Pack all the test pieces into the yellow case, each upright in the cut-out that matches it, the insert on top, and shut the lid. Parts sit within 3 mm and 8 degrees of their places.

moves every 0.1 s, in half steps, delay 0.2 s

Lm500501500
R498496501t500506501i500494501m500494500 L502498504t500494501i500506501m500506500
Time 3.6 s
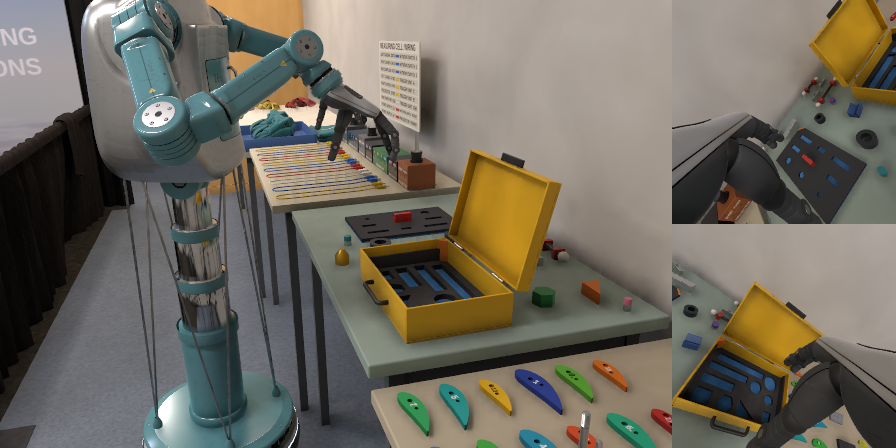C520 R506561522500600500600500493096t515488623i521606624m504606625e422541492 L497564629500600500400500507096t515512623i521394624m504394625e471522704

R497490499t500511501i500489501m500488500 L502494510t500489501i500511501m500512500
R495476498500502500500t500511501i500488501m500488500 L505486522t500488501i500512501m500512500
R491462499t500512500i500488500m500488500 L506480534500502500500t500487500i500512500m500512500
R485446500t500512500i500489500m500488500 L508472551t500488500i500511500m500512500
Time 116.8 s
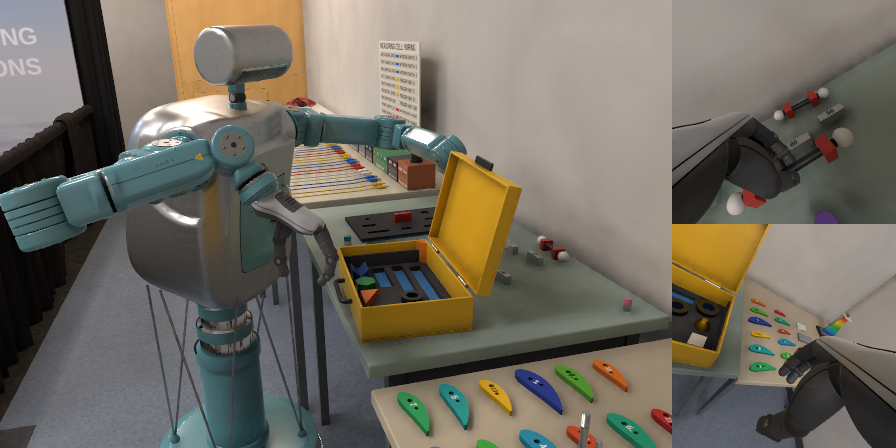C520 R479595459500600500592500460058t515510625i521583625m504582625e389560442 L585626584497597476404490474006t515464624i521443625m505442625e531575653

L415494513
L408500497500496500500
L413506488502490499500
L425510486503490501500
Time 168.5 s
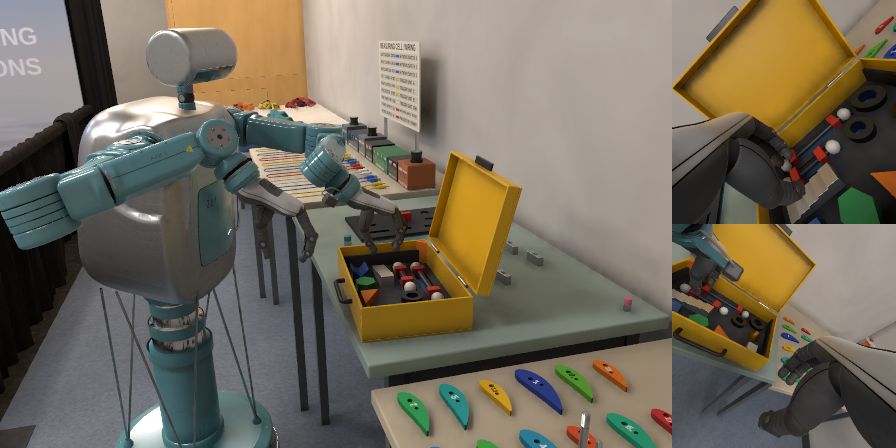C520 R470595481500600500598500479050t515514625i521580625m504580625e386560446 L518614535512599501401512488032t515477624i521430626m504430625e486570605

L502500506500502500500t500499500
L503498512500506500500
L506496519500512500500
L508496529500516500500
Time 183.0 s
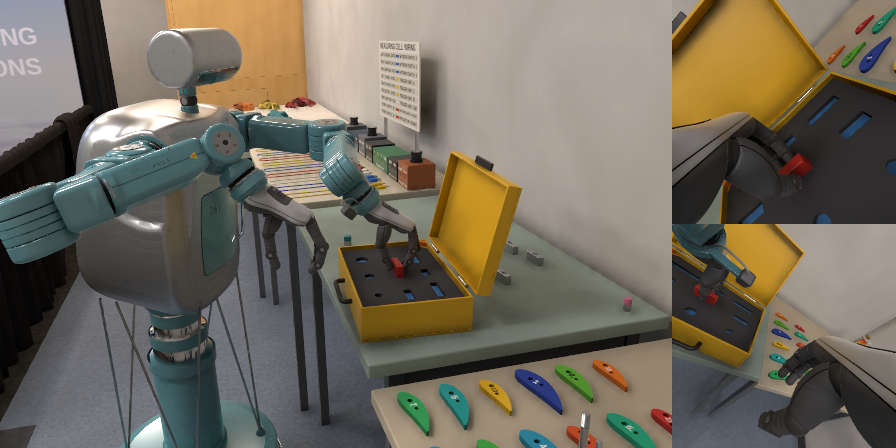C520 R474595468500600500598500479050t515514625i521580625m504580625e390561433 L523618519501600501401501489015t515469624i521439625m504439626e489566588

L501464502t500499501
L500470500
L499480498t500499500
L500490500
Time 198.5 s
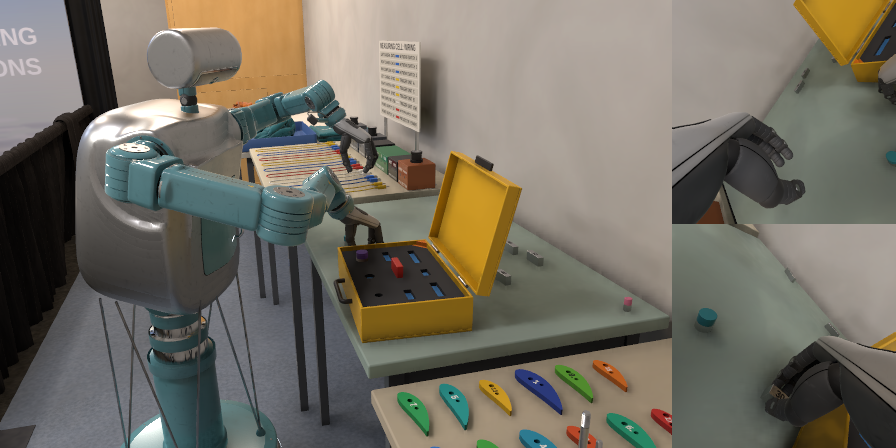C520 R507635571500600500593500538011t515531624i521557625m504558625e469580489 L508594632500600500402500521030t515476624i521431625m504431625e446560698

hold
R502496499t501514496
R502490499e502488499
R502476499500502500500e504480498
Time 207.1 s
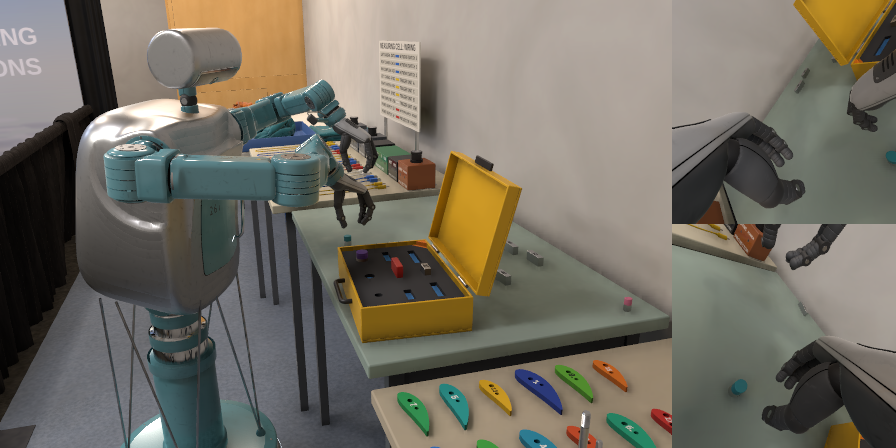C520 R501621596501600499587500548035t515522624i521572626m504572625e474569509 L508594632500600500402500521030t515476624i521431625m504431625e446561698

R491522519503496501500e495532513
R495518509
R499510503
hold
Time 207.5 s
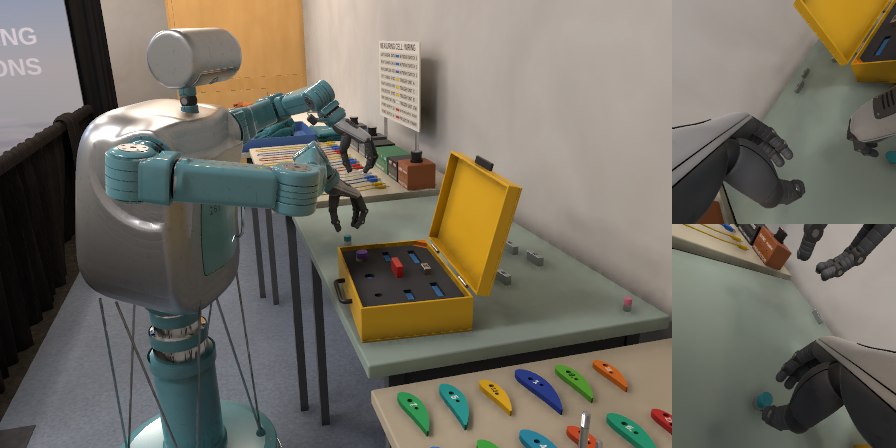C520 R498626602500600500585500553035t515522624i521572626m504572625e473576515 L508594632500600500402500521030t515476624i521431625m504431625e446561698

hold
R502510499t500504500i500496500m500498500
R502522499t500506500i500494500m500496500
R502528499i500494500m500496500e494528500
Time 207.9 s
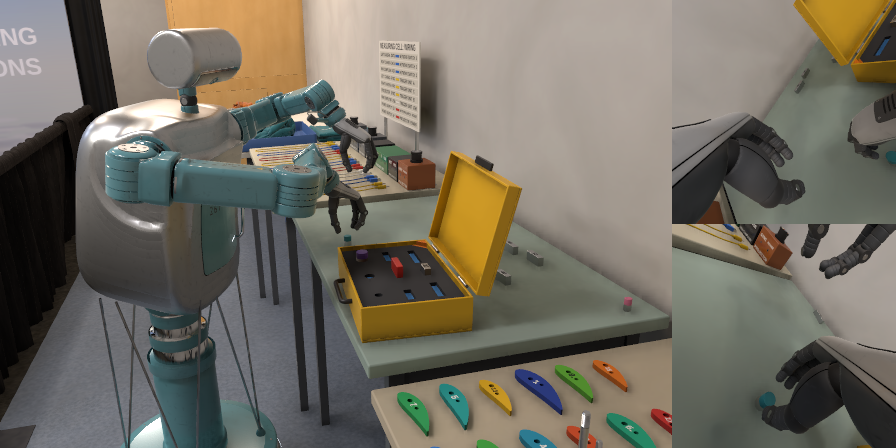C520 R498627603500600500585500553035t515522624i521572626m504572625e472577516 L508594632500600500402500521030t515476624i521431625m504431625e446561698

R502528499t500505500i500494500m500496500e489538500
R502522499t500504500i500494500m500496500e491530499
R500514500t500504500i500494500m500496500
R500508500t500504500i500494500m500496500
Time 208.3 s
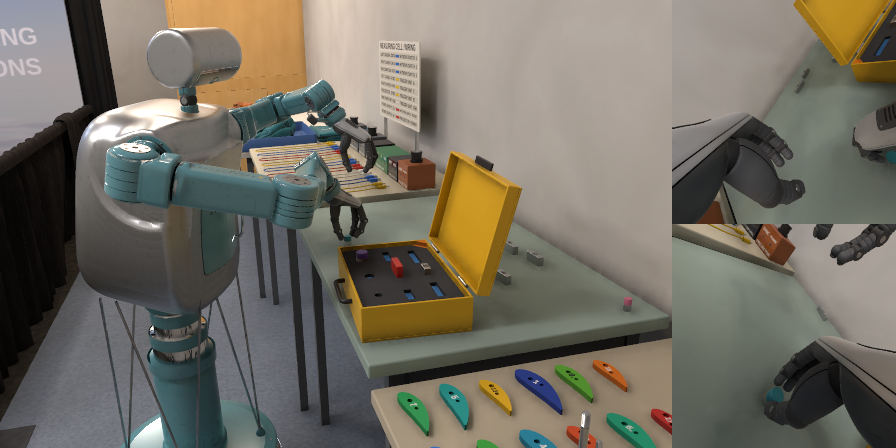C520 R498632602500600500585500553022t515528624i521564626m504568625e471582516 L508594632500600500402500521030t515476624i521431625m504431625e445560698

Rt500499500i500498499m500496500
Ri500499499m500496500
Rm500496500
Rm500496500
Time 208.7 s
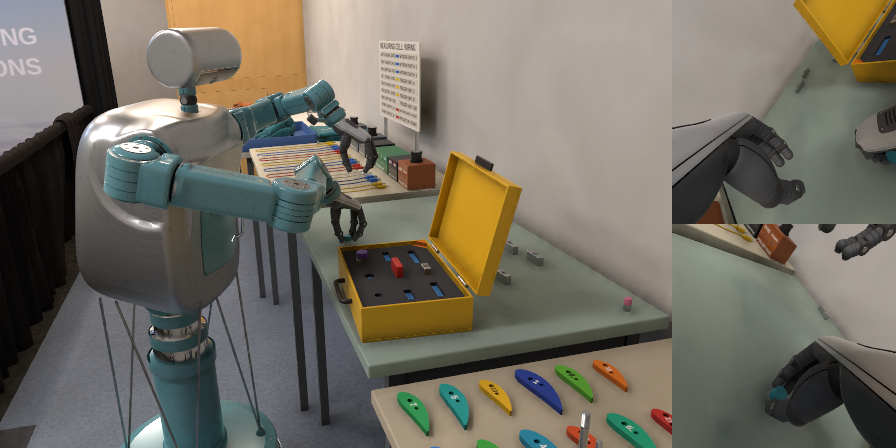C520 R498634603500600500585500553017t515529625i521560626m504562625e471584516 L508594632500600500402500521030t515476624i521431625m504431625e445560698

Rm500495500
Rm500495500
Rt500503500i500499500m501500500
Rt500508498i500497499m500500499
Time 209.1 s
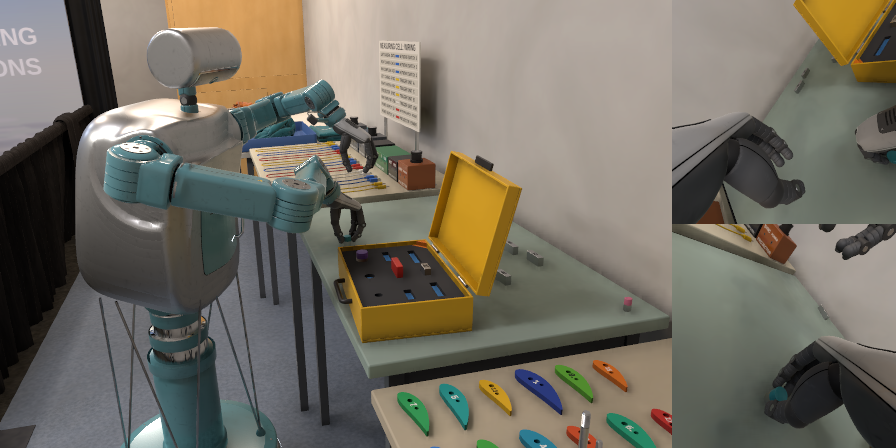C520 R498634602500600500585500553016t515528625i521560625m504558625e471584516 L508594632500600500402500521030t515476624i521431625m504431625e445560698

R500496500t500510498i500496499
R499490498i500495499m500498499
R500480494t501508498i499495498m500496498
R501468487i499494498
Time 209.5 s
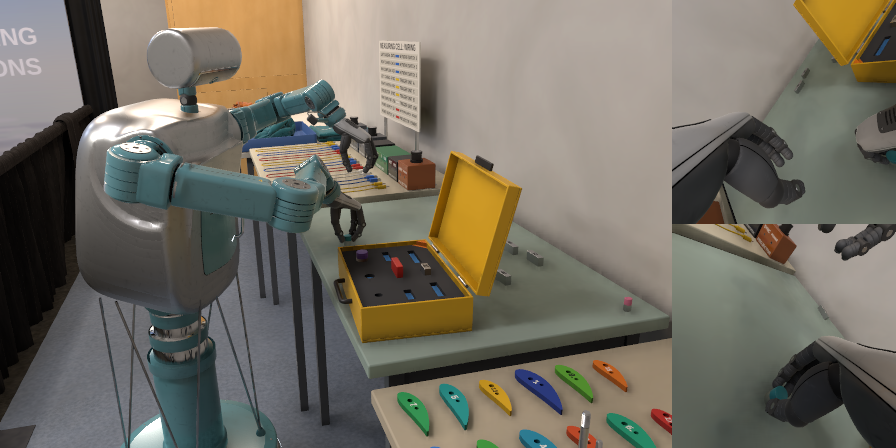C520 R498633602500600500585500553013t515531624i521560625m504559625e471584516 L508594632500600500402500521030t515476624i521431625m504431625e445560698

R500460474500502500500t501509498i499493498m500495499
R501456454497504499500
R501458435496504500500
R503460419496504500500t501510497m501496498
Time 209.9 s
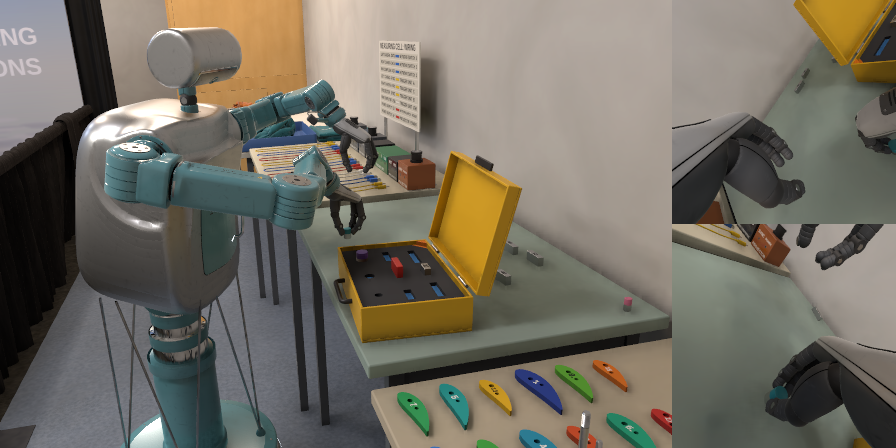C520 R498626598500600500585500552013t515531624i521559625m504558625e472581513 L508594632500600500402500521030t515476624i521431625m504431625e445560698

R505464407496504500500t501512497i500493498e500472420
R507466402494504500500t501513496i500492497
R509468401491500499500t501514496m500495498
R512468402491496499500
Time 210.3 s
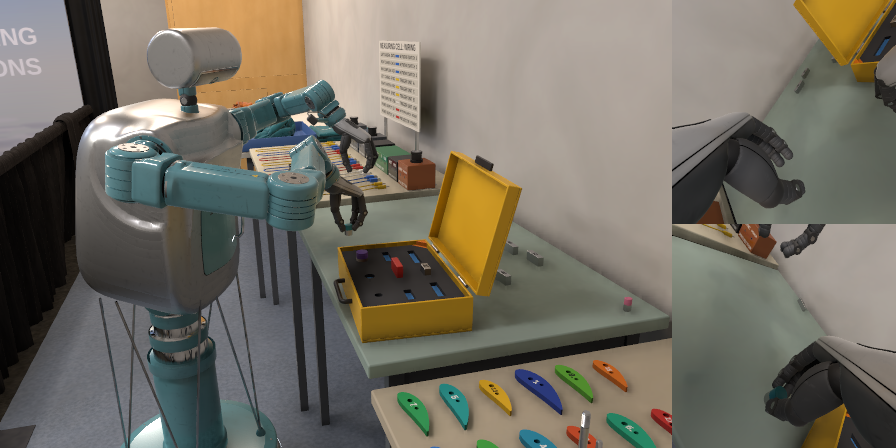C520 R499619583501600497587500550012t515531624i521559625m504558625e472576498 L508594632500600500402500521030t515476624i521431625m504431625e445560698

R514472401493494499500t501513496i499492497
R513478400492492497500e466478412
R512484398492490497500t500509497i499494498m500497498e460480413
R512490398495490498500e452488414
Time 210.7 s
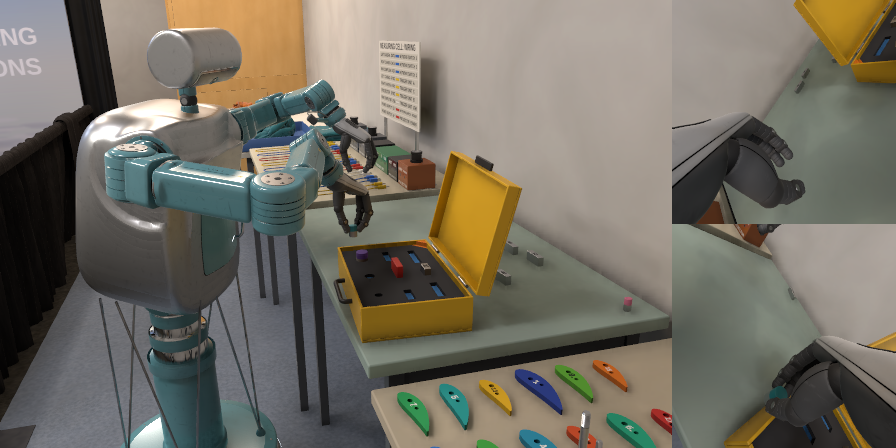C520 R501612562502600492586502552012t515531624i521559625m504557625e468572480 L508594632500600500402500521030t515476624i521431625m504431625e445561698

R512494398495490498500i500494498e445494419
R512496398496492495500e442494427
R513502406496494495500
R515506416496496495500
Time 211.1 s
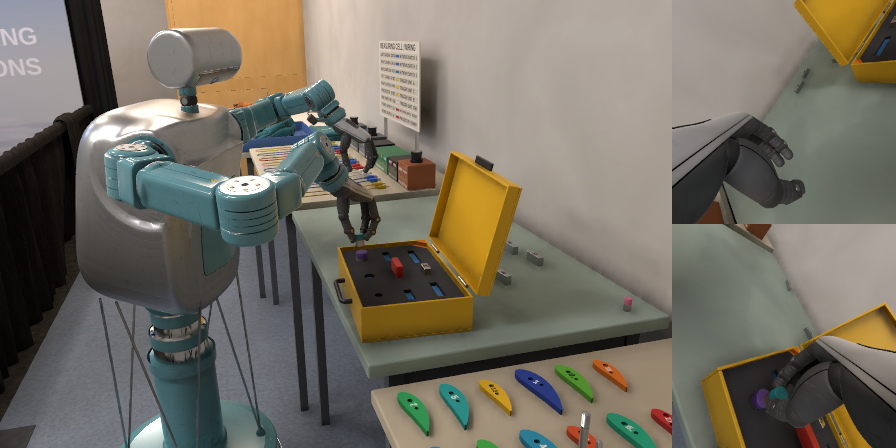C520 R504610540506599488582502558012t515531624i521559625m503558625e458569462 L508594632500600500402500521030t515476624i521431625m504431625e445560698

R513512432497498497500t501509498
R510520451497500497500
R508524471
R504520488499500498500
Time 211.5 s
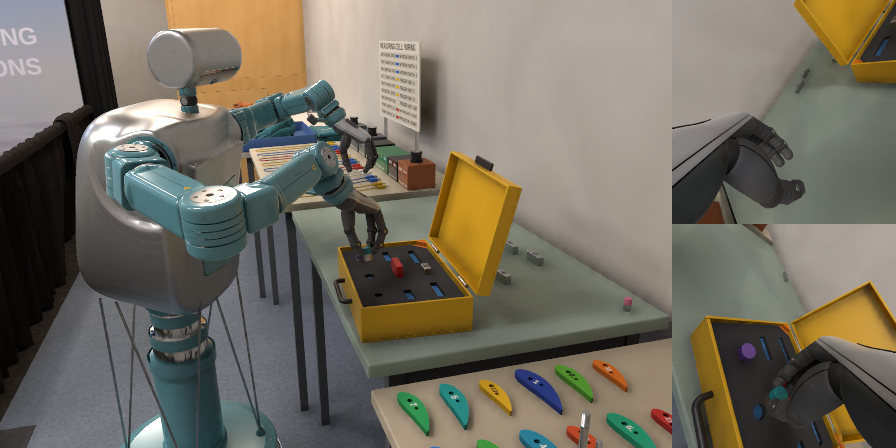C520 R507611522510599486580501560012t515531624i521559625m503558625e447569450 L508594632500600500402500521030t515476624i521431625m504431625e446561698

R500514496
hold
hold
hold
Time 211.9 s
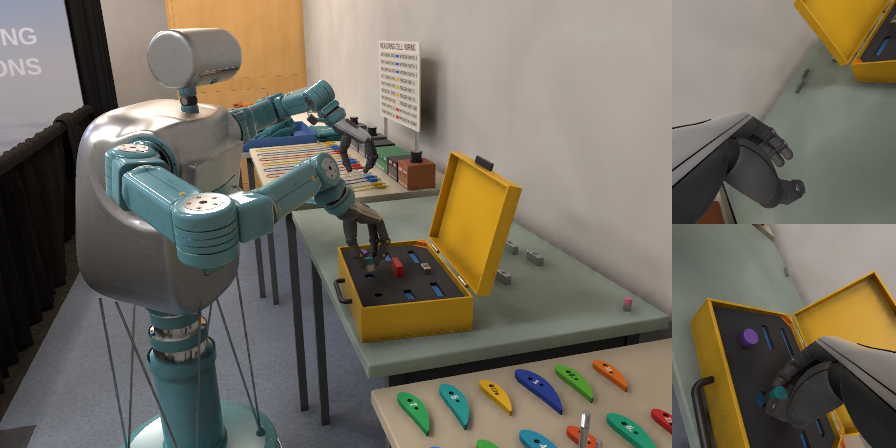C520 R508615518511598485580500561012t515531624i521559625m503558625e444571448 L508594632500600500402500521030t515476624i521431625m504431625e446561698

R501508502502500499500
R502516504504500500500
R501518502
R499512503
R497506503
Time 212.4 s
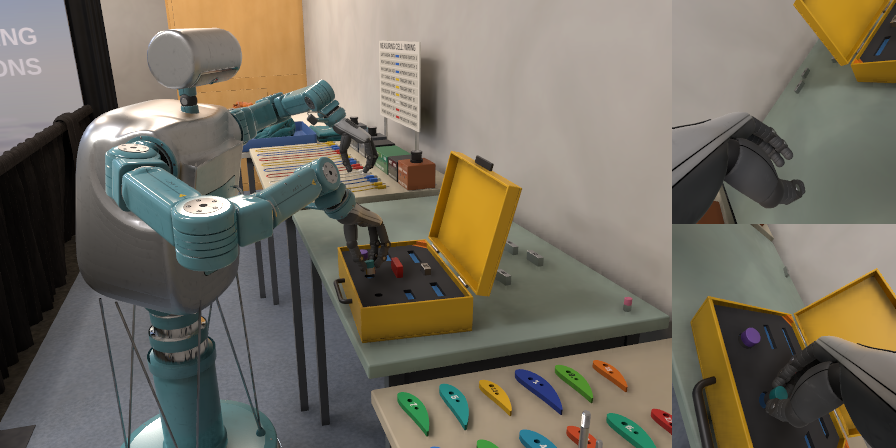C520 R508618518511599487580499560012t515531624i521559625m503558625e444573448 L508594632500600500402500521030t515476624i521431625m504431625e446561698

R494502507
R494502502505500502500
R498502496509500507500
R505502496513500510500
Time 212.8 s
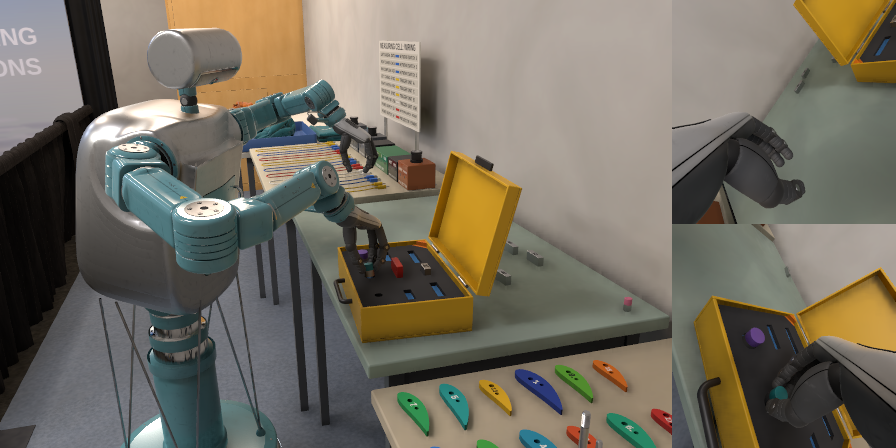C520 R507619519511599487580499560012t515531624i521559625m503558625e444574449 L508594632500600500402500521030t515476624i521431625m504431625e446561698

R509502501513498512500
R506504498513500512500
R503504497515500509500
R502506495t501511497i499494498
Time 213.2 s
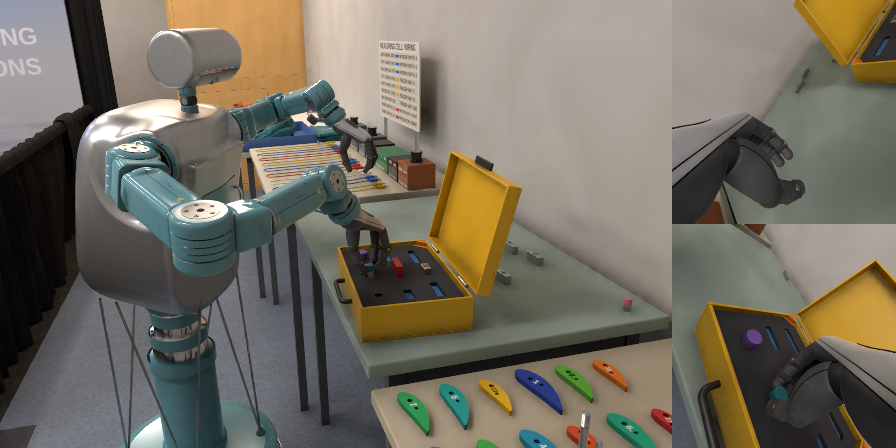C520 R508619518503600497579499561012t515530624i521558625m503557625e443574448 L508594632500600500402500521030t515476624i521431625m504431625e446561698

R503504497t501513497i499493498m501496499
R503504497t501511497i499494498
R502502499t501510497i500495498m501497499
Rt501511497i500494498
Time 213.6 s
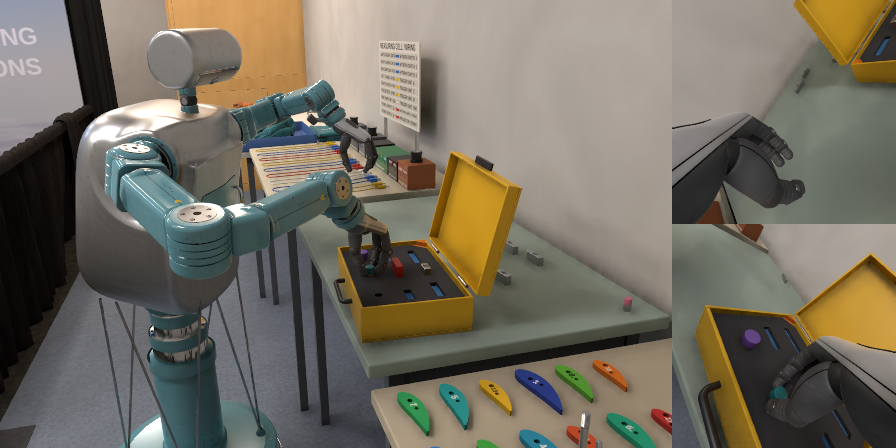C520 R508620518500600502579499561012t515531624i521558625m504557625e442575447 L508594632500600500402500521030t515476624i521431625m504431625e446561698

Rt501510497i500495498
hold
Rt501505499i499497499m500498499
R500502500t500500501i499500500m500499500
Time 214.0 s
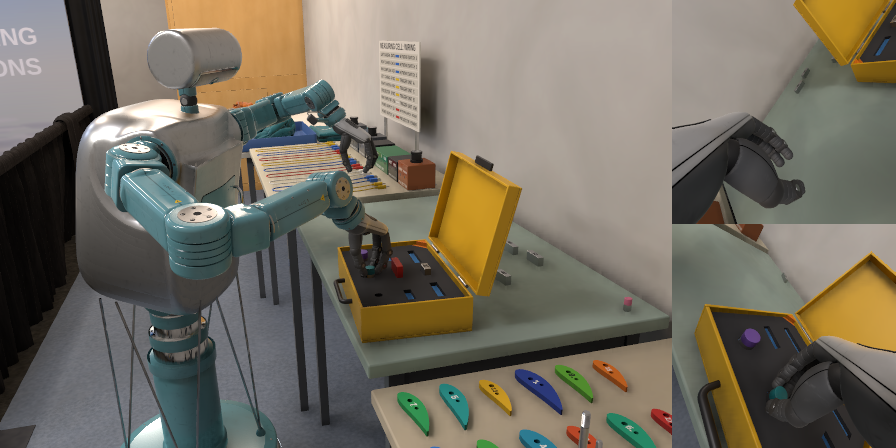C520 R508620518501600502580499561012t515530624i522558625m504558625e442575447 L508594632500600500402500521030t515476624i521431625m504431625e446561698

Rt500499500i500501500m500501500
Rt500499500i500502500m500502500
Rt500498499i501502500m500503500
R500500500t500498500i500503500m500503500
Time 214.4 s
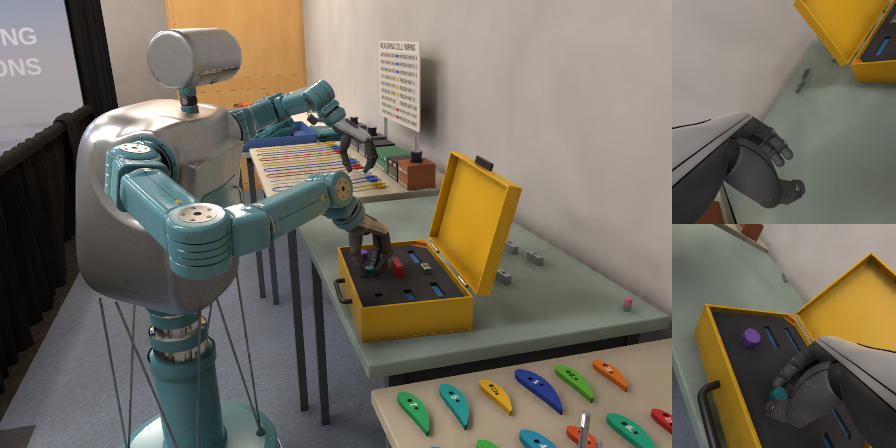C520 R508620518501600502580498561016t515528625i521560625m504559625e442575447 L508594632500600500402500521030t515476624i521431625m504431625e446561698

R502494499t500494500i500508500m500509500
R501488497t500496500
R504480490500502500500t500499500e498484496
R508472477500506500500e492478492
R511472459499510498500
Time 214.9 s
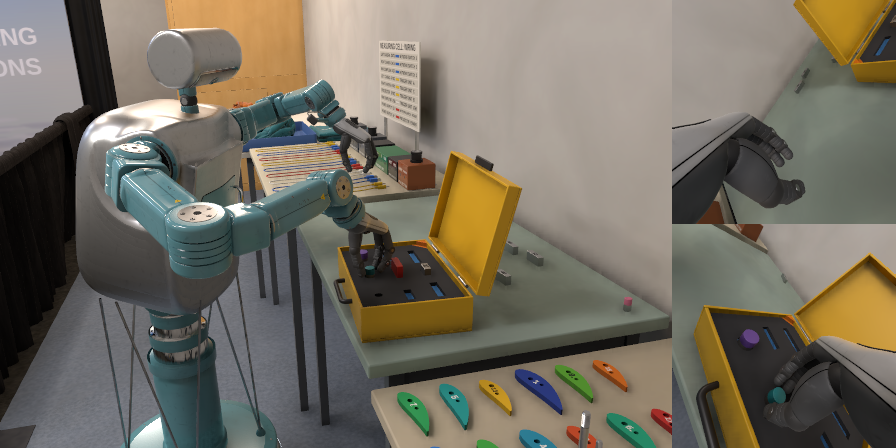C520 R508619518501600502580499561028t515524625i521566625m504567625e442575447 L508594632500600500402500521030t515476624i521431625m504431625e446561698

R514482438497512497500
R513492417497514499500
R511498400500516500500
R507502391500516500500
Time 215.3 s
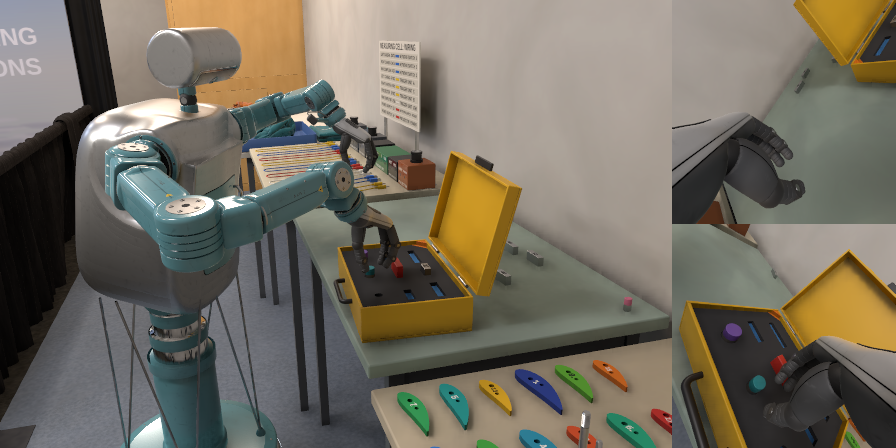C520 R510614509502600501583498555029t515525625i521568625m504569625e438571444 L508594632500600500402500521030t515476624i521431625m504431625e445560698

R502506389500514500500
R500508390501514502500
R498506390501514502500
R497506389501518502500e462490486
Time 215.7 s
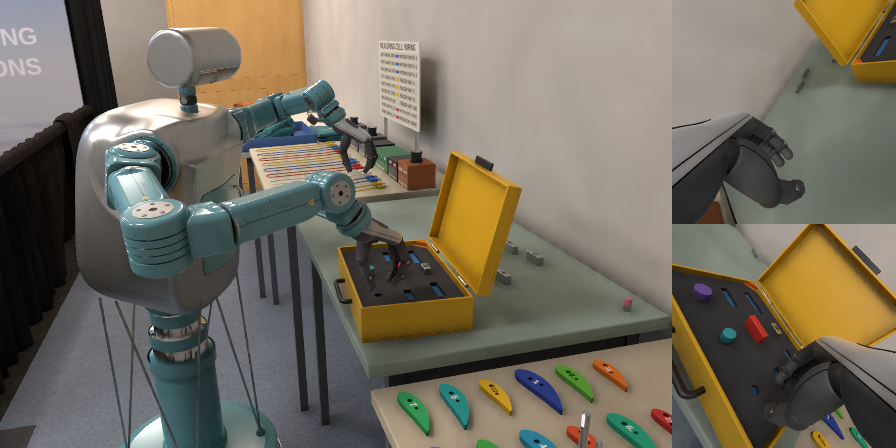C520 R512615487502600500589498546029t515525625i521568625m504569625e428571439 L508594632500600500402500521030t515476624i521431625m504431625e445560698

R497506389501520502500e467490488
R500506390500522500500e475494491
R503506391498522501500e481498495
R504508394498522501500e493498499
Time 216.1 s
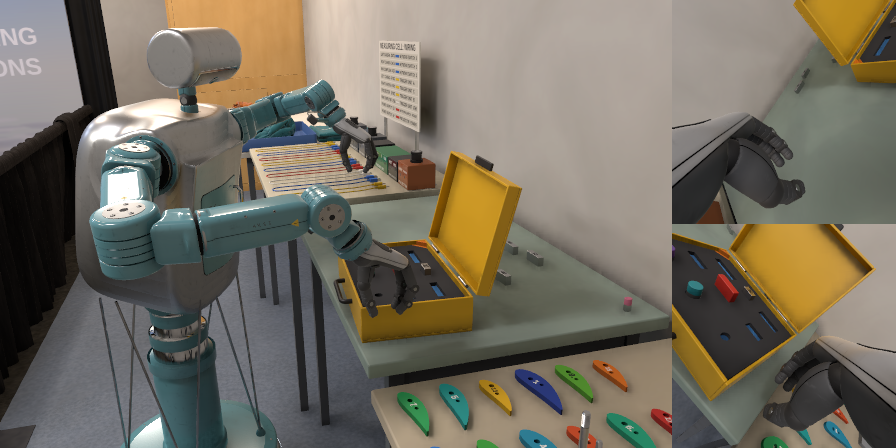C520 R511616463500600502594499534029t515525625i521568625m504569625e420569436 L508594632500600500402500521030t515476624i521431625m504431625e445560698

R505510407496520502500
R507510423496516502500
R509506438498512501500
R507502454499508498500
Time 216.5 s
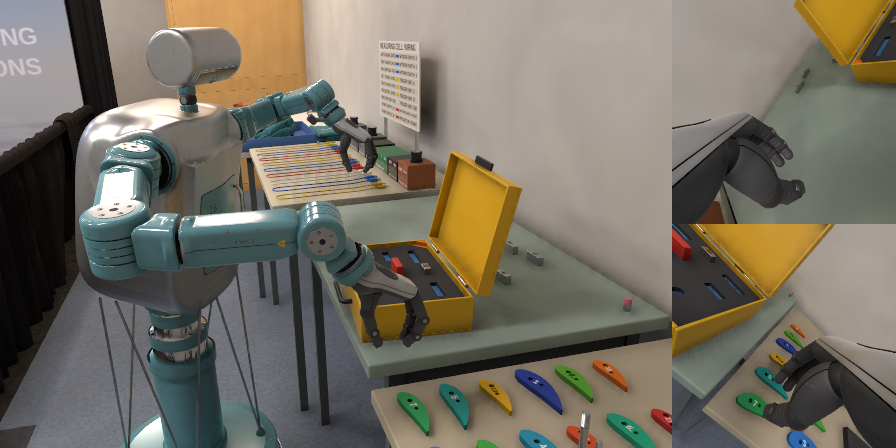C520 R512618441500600501598500519029t515525625i521568625m504569625e417569435 L508594632500600500402500521030t515476624i521431625m504431625e445560698

R505498470501506497500
R505498485
hold
R502500499
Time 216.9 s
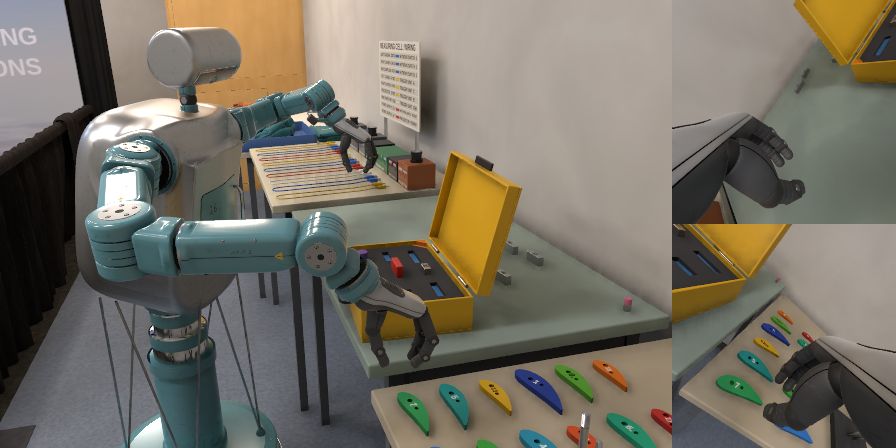C520 R514618431500600501599500513029t515525625i521568625m504569625e419570436 L508594632500600500402500521030t515476624i521431625m504431625e445560698

hold
hold
hold
B503496507
B509489519
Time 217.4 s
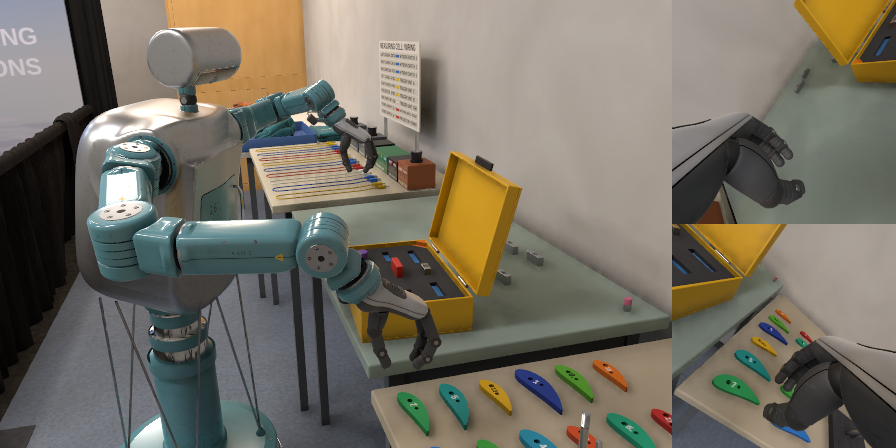C520 R514618430501600501599499512029t515525625i521568625m504569625e420570436 L508594632500600500402500521030t515476624i521431625m504431625e445560698

B516481532
B523474543
B528469553
B532465562
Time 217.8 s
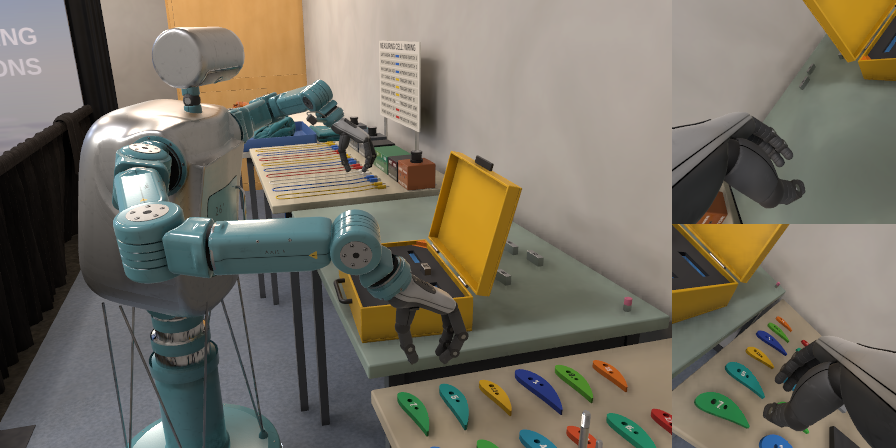C520 R524618432501600501598499518029t515525625i521568625m504569625e430570433 L507594633500600500401500515030t515476624i521431625m504431625e441560696

B535462568
B538459571
B538459572
B537460572
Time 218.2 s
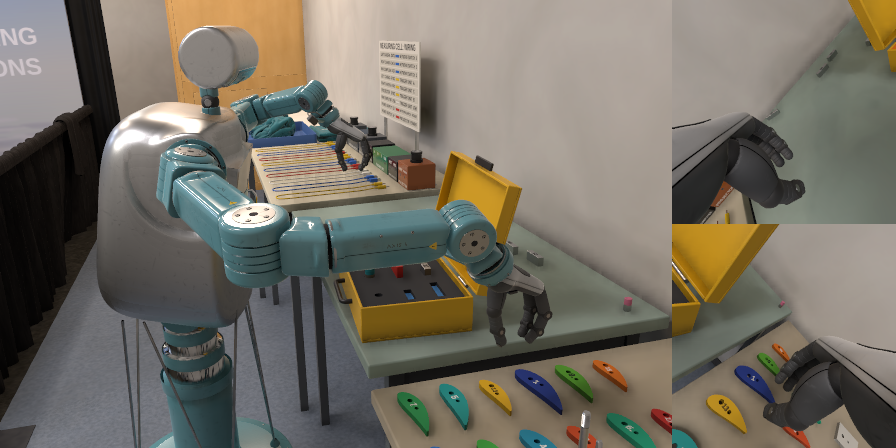C520 R564618445500600501592499538029t515525625i521568625m504569625e466570426 L504594638500600500400500494030t515476624i521431625m504431625e428560686

B535462568
B532465562
B528469553
B522475543
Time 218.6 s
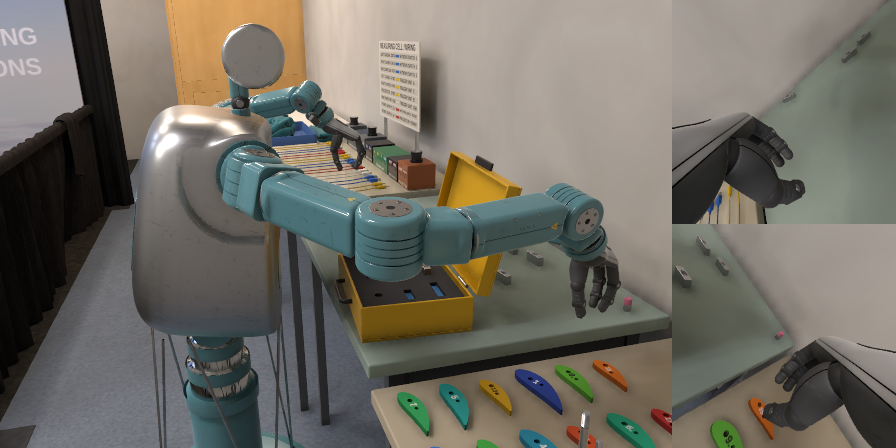C520 R601618466500600501582500558029t515525625i521568625m504569625e510570426 L501594641500600500404500472030t515476624i521431625m504431625e416560672

B516482532
B510489520
hold
hold
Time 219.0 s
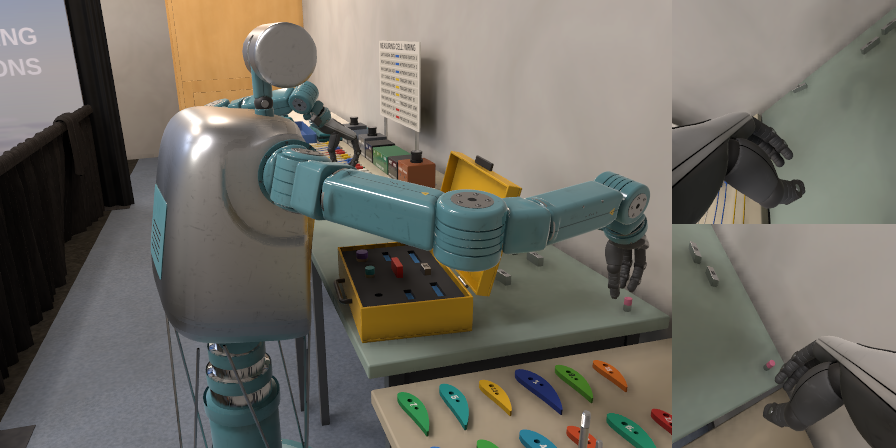C520 R619618480500600501575500567029t515525625i521568625m504569625e538570432 L499594643500600500408500461030t515476624i521431625m504431625e410560662

hold
hold
hold
hold
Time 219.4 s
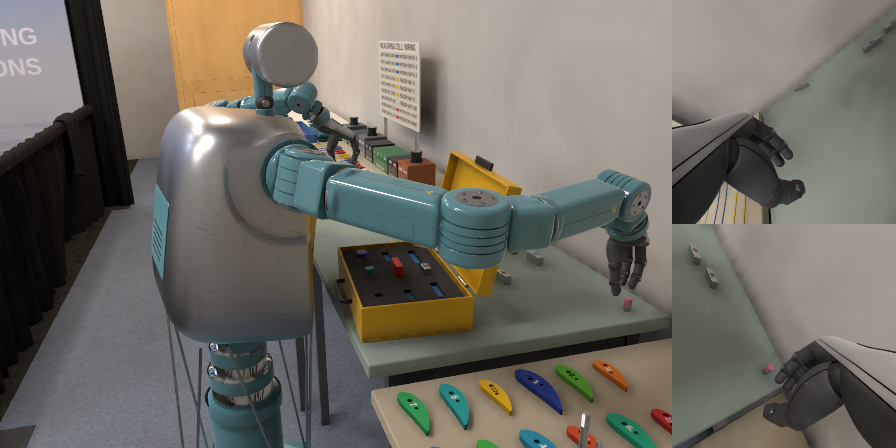C520 R620618482500600501574499567029t515525625i521568625m504569625e540570432 L498594643500600500408500460030t515476624i521431625m504431625e409560661

hold
R502504504
R505508507500502500500
R508506510499508498500
R514504514499512498500
